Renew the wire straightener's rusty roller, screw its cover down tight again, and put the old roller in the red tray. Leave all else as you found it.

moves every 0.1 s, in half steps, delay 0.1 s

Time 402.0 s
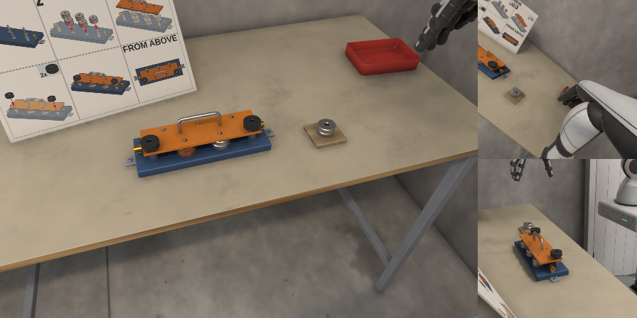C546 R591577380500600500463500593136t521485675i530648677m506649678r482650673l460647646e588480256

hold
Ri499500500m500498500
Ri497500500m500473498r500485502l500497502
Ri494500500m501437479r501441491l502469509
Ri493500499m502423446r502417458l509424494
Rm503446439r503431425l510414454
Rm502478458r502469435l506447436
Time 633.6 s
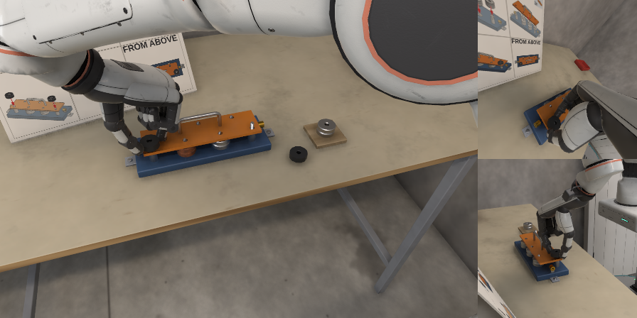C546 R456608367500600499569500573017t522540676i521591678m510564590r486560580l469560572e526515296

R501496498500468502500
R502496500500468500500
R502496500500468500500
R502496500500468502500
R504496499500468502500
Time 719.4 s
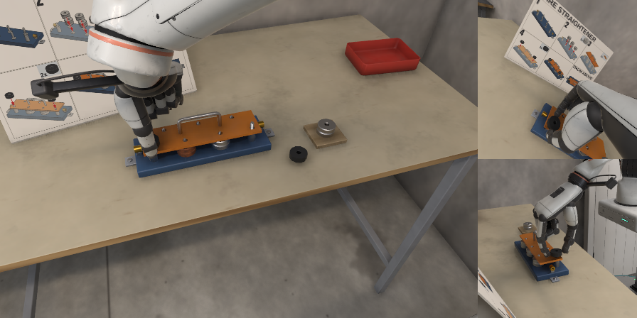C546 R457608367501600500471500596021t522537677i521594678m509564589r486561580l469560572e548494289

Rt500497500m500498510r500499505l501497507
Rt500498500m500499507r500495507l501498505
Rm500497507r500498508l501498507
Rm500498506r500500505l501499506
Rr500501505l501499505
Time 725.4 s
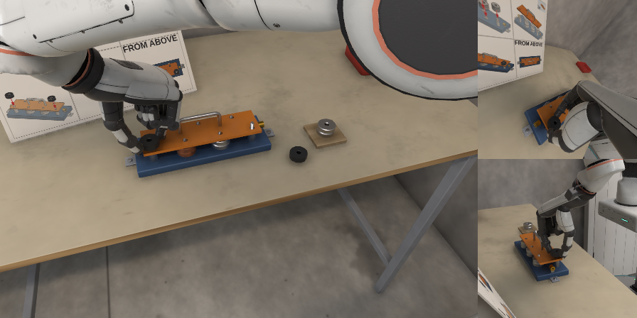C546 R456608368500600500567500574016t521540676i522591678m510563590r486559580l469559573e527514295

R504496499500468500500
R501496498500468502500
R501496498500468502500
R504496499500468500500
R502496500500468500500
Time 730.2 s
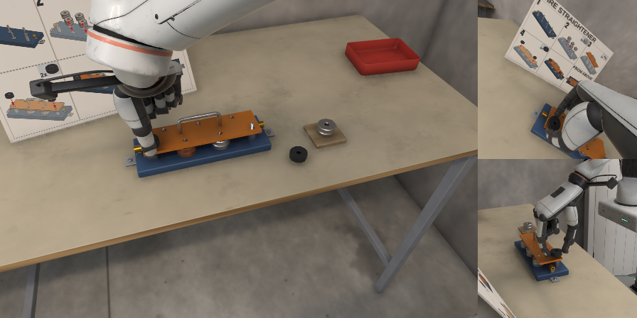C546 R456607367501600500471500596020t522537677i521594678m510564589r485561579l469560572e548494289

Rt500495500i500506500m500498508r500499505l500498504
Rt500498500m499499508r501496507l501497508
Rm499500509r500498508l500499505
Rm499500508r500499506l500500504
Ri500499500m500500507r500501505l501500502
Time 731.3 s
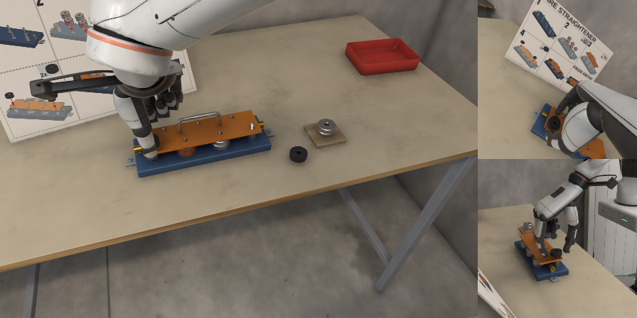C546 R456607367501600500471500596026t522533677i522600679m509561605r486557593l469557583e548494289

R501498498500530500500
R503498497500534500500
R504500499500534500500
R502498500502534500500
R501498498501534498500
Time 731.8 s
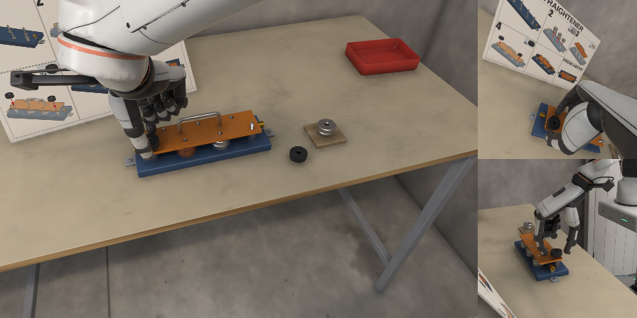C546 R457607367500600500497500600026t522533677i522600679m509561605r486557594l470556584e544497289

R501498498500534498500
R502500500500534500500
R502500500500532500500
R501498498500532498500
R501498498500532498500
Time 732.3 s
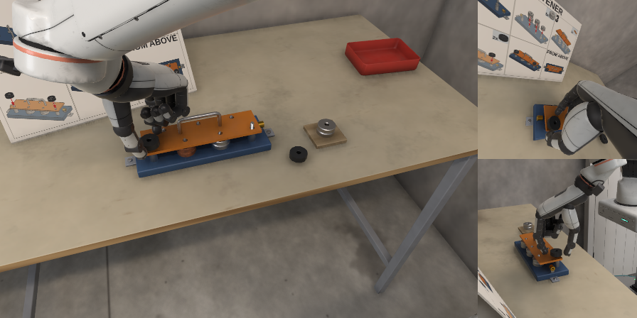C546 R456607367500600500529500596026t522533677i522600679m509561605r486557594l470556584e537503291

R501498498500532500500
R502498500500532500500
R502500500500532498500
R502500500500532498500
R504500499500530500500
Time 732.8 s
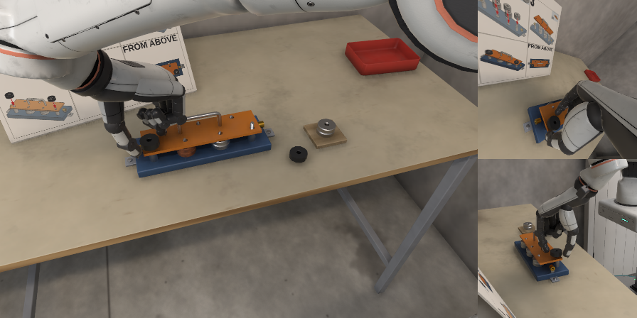C546 R456607367501600500557500582026t522533677i522600679m509561605r486557594l470556584e529510294

R504498499500518500500
hold
hold
R504498501
hold
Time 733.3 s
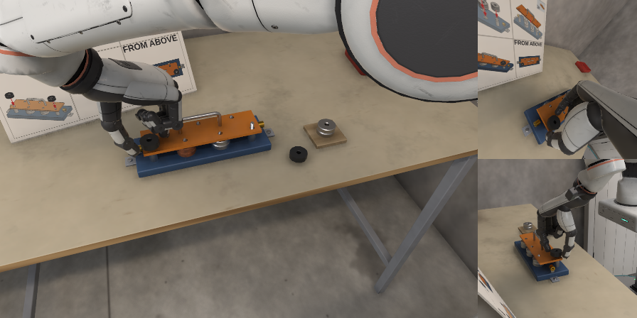C546 R456608367501600500569500573026t522533677i522600679m509561605r486557594l470556584e526515295

hold
R502498500
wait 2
Rt500502500i500496499
Rt500505500i500493499
hold
Rt499504500
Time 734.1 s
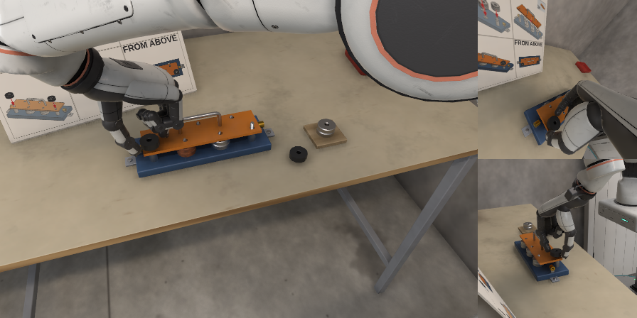C546 R456608367501600500568500573022t522536677i522597678m509561605r486557594l470556584e526515295

Rt499504500i499497500
Rt499499500i499497500
Ri500497500
Rt500502500i500499500
Rt501507499i501496499m500500499r500500499l500500499
Rt501511498i501493498m500500496r500500496l500500496
Rt501511498i501491498m500500495l501501496
Rm500500495r500500496l501501496
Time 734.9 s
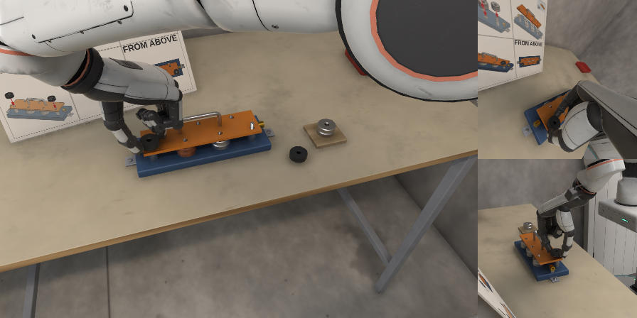C546 R456608367501600500568500573016t521540677i522592678m509562604r486557592l470556583e526515295

Rm500500495r500500496l501501497
Rm500500496r500500496l501501497
Rm500500496r500501496l500501497
Rt501510497m500500496r500501496l500501497
hold
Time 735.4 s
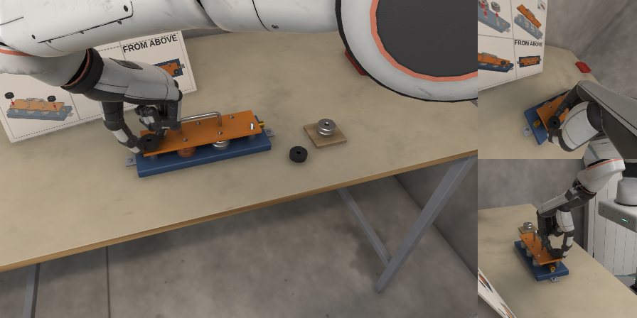C546 R456608367501600500568500573015t521540677i522592678m509562596r486557586l470558577e526515295

Rm500500496r500501496l500501497
hold
Rm500501497r499501497l500501498
hold
Rm500502498r499502499
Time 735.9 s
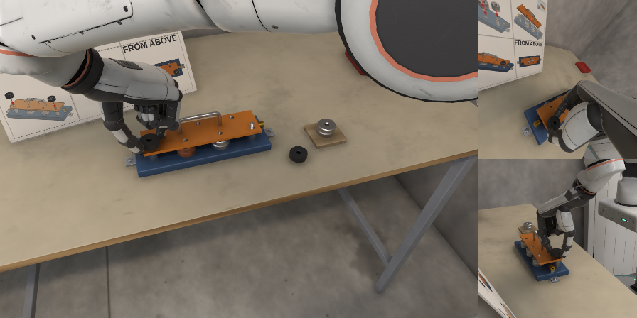C546 R456608367501600500568500573016t521540676i522592678m509563590r486559580l469559573e526515295

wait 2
R502496500500488500500
R502496500500476500500
R504496499500470502500
R504496499500468502500
R502496500500468500500
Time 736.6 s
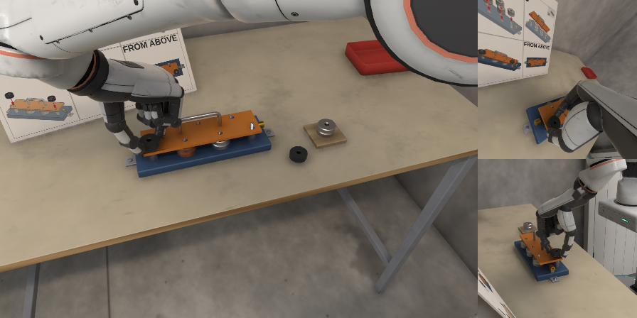C546 R456608367501600500557500582016t522540676i522592678m509564589r485560580l469559572e529510294

R501496498500468500500
R501496498500466502500
R503494497500466502500
R504494499500468502500
R502496500500468502500
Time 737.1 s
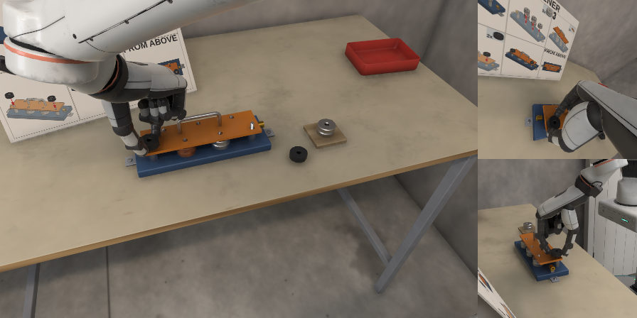C546 R457608367502600500528500596016t523540676i522592678m509564589r485560580l469559572e536503291

R501496498500468502500t498510498r500501499
R501494498500466500500
R502496500498466500500
R504496499499466502500
R504494499500466502500
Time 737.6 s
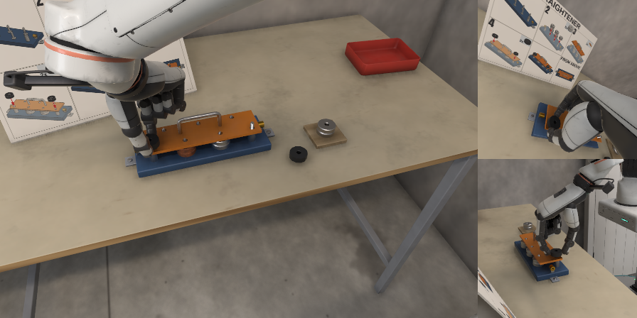C546 R456608367502600500497500600016t521541676i522592678m509564589r486561579l469559572e543497289

R504496499500466502500
R502496500499474502500
R504496499499486502500
hold
hold
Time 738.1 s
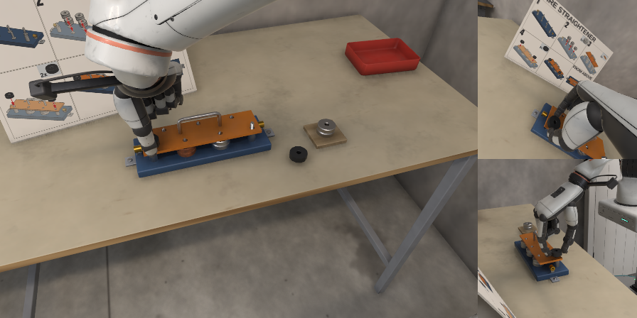C546 R457607367501600500471500596016t521541676i522592678m509564589r486561579l469559572e548494289

R502498500500500500500
R502496500
hold
hold
R502494500
hold
R502498500
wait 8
Rt501510498
hold
hold
hold
hold
hold
hold
hold
Rt501506499i501495499
Rt500501500i500499500
Rt500499500i500501500
Rt500499500i500502500
Rt500498500i500502500
Rt500498500i500503500
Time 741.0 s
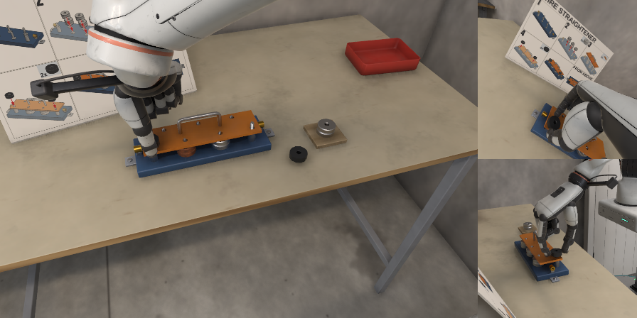C546 R457607367501600500471500596019t522539677i522594678m509564589r486561579l469559572e548494289

Rt500494500i500505500m500499505r500499502l501498503
Rm500498510r500499505l501497504
Rt500497500m500498512r500495507l501497508
Rm500499510r500498508
Rm500500503
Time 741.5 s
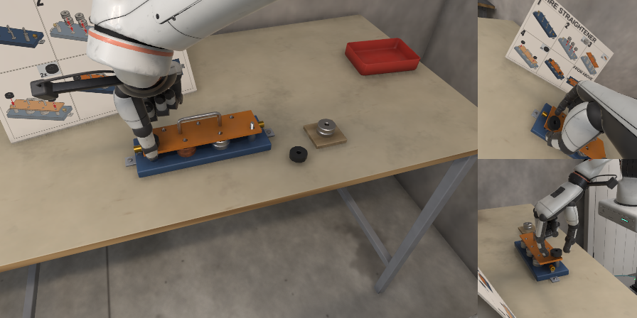C546 R457607367501600500471500596026t521533677i522599678m509561600r486557586l469556579e548494289

Rm499500503r500501505l500500502
Rm499500503r500500503l500500502
Rr500500503l500500503
Rr500500502
Rm500501501l501500502
R504498499500506500500
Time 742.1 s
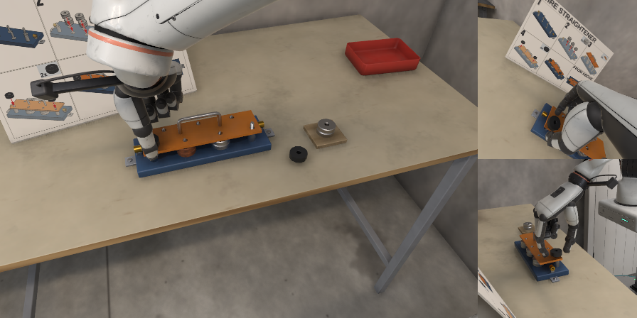C546 R457607367501600500471500596026t521533677i522600678m509561605r486557593l469556584e548494289

R504498499500520500500
R501498498500530500500
R500498498500534500500
R501498498500534500500
R502498500502536500500
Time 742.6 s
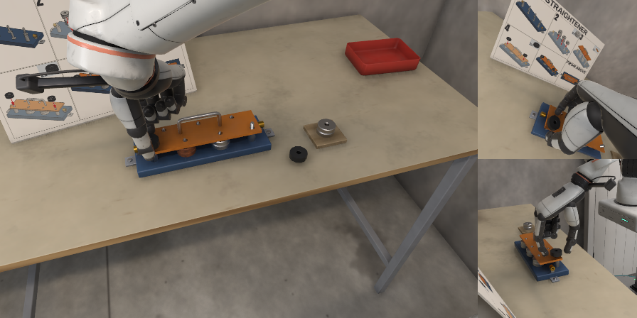C546 R457607367501600500490500599027t521533677i522600678m509562605r486557594l470556585e545496289

R502498500502534500500
R502498500500534498500
R502498500500534498500
R501500498500534498500
R501500498500532500500
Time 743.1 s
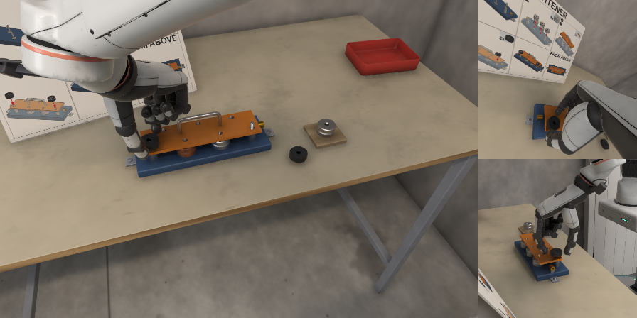C546 R457607367501600500523500597027t521533677i522600678m509562605r486557594l470556585e538501291

R502498500500532500500
R502498500500532498500
R502498500500532498500
R502500500500532500500
R502498500500532500500
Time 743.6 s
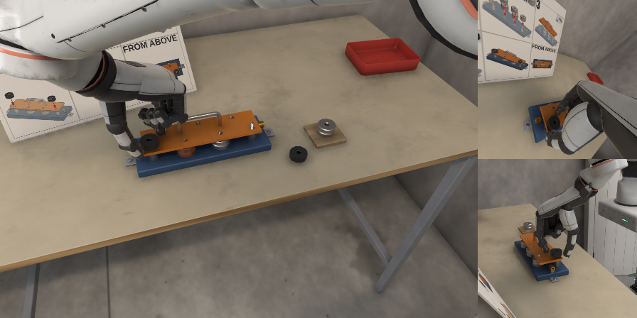C546 R456607367501600500552500585027t521533677i522600678m509562605r486557594l470556585e531509293

R504500499500530500500
R504498499500518500500
hold
hold
hold
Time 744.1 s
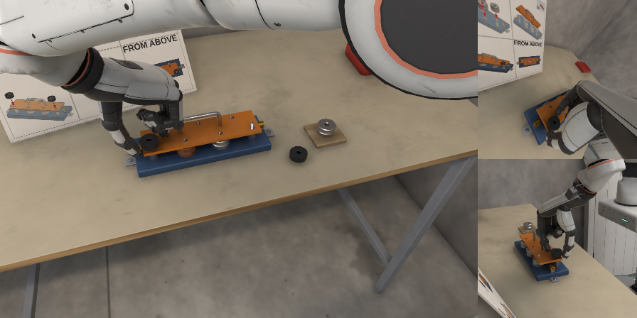C546 R456607367500600500568500573027t521533677i522600678m509562605r486557594l470556585e527514295

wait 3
Rt500506500i500495500
hold
Rt500506500i500494500
Rt500505500i499494500
Rt500501500i500494500
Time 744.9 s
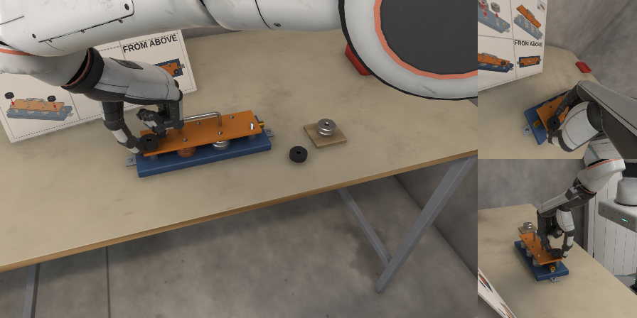C546 R456607367501600500568500573018t521539677i522595678m509562605r486557594l470556585e527514295

Ri500494500
Rt500504499i500496499
Rt501509498i501493498m500500497r500500497l500500497
Rt501513497i501490497m500499495r500500496l501500496
Ri501490497m500500495r500500496l501501496
Ri501489497m500500495r500500496l501501496
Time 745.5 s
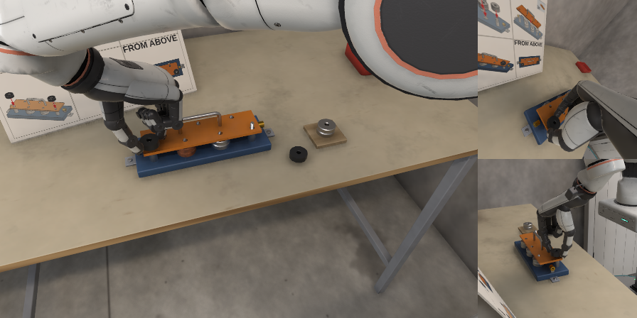C546 R456607367501600500568500573015t522540677i522591678m509562603r486557591l470556582e527514295

Rm500500496r500500496
Rt501512497m500500496r500501496l500501497
Rm500500496r500501496l500501497
Rm500500496r500501496l500501497
Rm500500496r500501496l500501497
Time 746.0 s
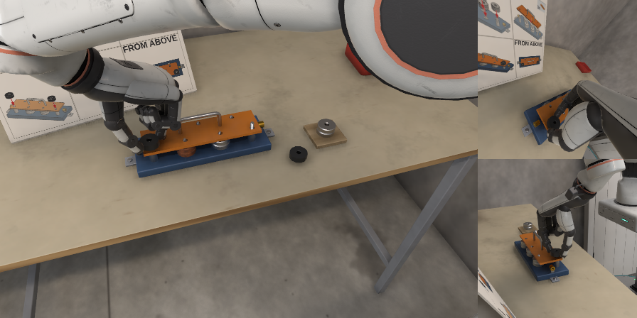C546 R456607367501600500568500573015t521540677i522591678m509562595r486558584l470558576e527514295

Rm500500496r499501497l500501497
hold
Rm500501497r499502498
hold
hold
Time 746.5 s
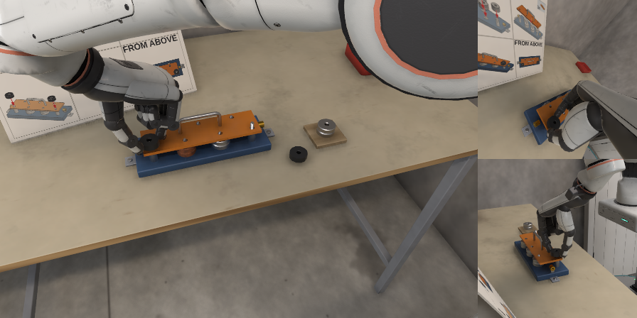C546 R456607367501600500568500573015t521540677i522591678m509563590r485560580l469559573e527514295

R502498500500492500500
R502498500500480500500
R504498499500472500500
R504498499500468500500
R502496500500468500500
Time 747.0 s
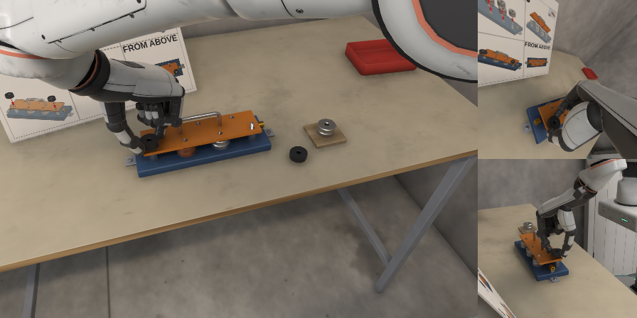C546 R456608367501600500556500583016t522540677i521591678m509563589r485560580l469559573e529511294

R501496498500468500500
R503498497500468502500
R504496499500466502500
R504496499500466502500
R501496498500466502500
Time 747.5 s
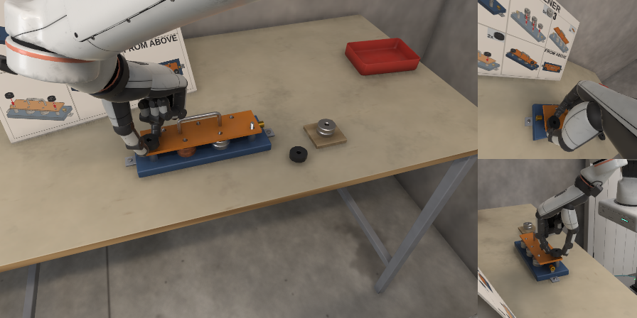C546 R457607367502600500527500596016t523541677i521591678m509563589r485560580l469559573e536503291

R501496498500466502500
R502496500500466500500t499511497m500501500r500501499
R504496499500466500500
R504496499500466502500
R503496497499466502500
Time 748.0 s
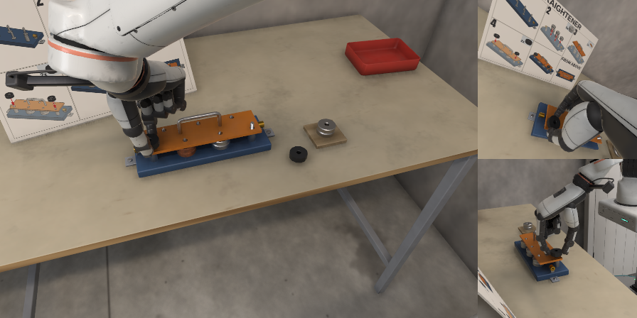C546 R457607367502600500498500600016t522541677i521592678m509564589r486561580l469559573e543498289

R501496498499466502500
R502496500500470502500
R504496499500482502500
hold
hold
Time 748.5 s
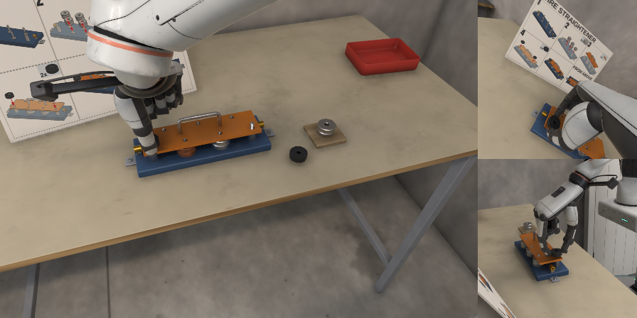C546 R457607367501600501471500596016t522541676i521592678m509564589r486561580l469559573e548494289

R502498500500500500500
R502496500
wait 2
R502494500t498511498i502488497
hold
R502498500
hold
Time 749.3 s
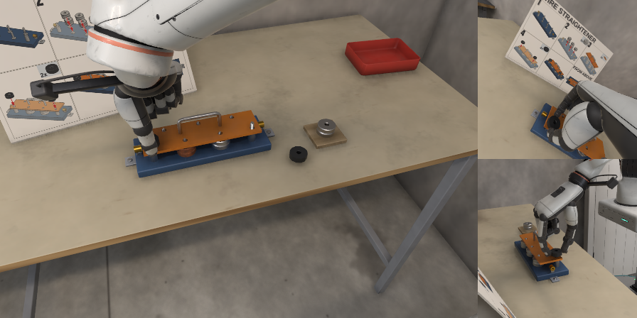C546 R457607367501600501471500596016t521541677i521592678m509564589r486561580l469559573e548494289

hold
hold
hold
hold
hold
hold
hold
Rt502512497
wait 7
Rt501507498i501493498
Rt500501500i500499500
Rt500499500i500501500
Rt500499500i500502500
R503498497t500498500i500502500
Rt500498500i500502500
Rt500494500i500506500m500498504r500499502l500499502
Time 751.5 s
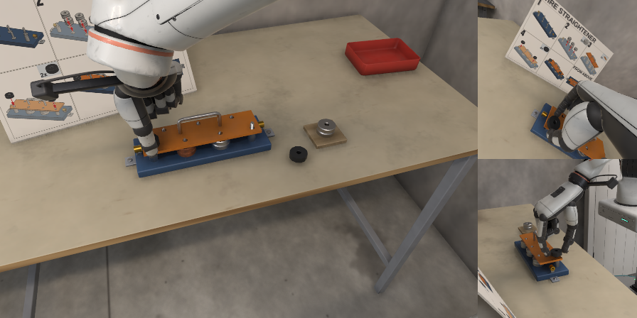C546 R457607367501600501471500596019t521539677i522594678m509564589r486561580l469559573e548494289

Rm500497506r500499505l501496504
Rm500499508r500498505l501497507
Rm500500509r500498509l501499504
Rm500500509l501500503
Rm500500507r500501505l501500502
